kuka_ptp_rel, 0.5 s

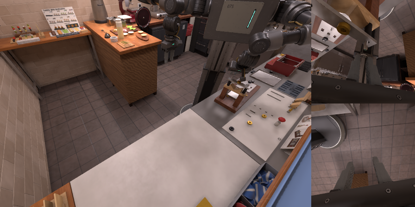R joints 112 53 -112 124 -79 9 96, 432 -352 1182, 0 0 -100, 89 -45 0, 42. L joints 92 10 -109 105 -68 37 5, 327 71 1114, -64 -1 -77, 1 -100 0, 14. Torso joints 935. Base. Camera 1214 -164 1580, -66 -24 -71, -34 94 0

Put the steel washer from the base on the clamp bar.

R: PTP_REL {A1 -0.09, A2 0.19, A3 -0.09, A4 -0.34, A5 0.05, A6 -0.03, A7 -0.52}
L: PTP_REL {A1 0.30, A2 -1.15, A3 -1.14, A4 -3.00, A5 -0.59, A6 1.13, A7 -2.81}
L: GRIP(0.0)
